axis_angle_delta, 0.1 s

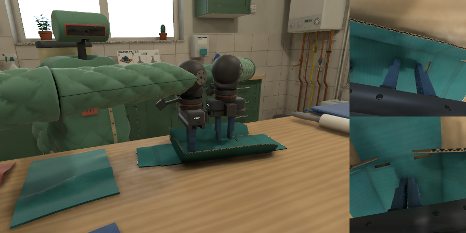R 648 44 15, 0 0 -100, -85 53 0, 4. L 683 162 24, 0 0 -100, 53 85 0, 29. Base. Camera 1061 -416 295, -69 66 -29, 70 72 -3

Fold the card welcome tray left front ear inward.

right position: 0.1 -0.1 -1.4; rotation: -0.99 0.11 -0.08 0.2; gripper: 0.7
left position: 0.4 1.1 3.8; rotation: -0.53 -0.79 -0.31 0.2; gripper: 2.4
base: 0.0 0.0 0.0
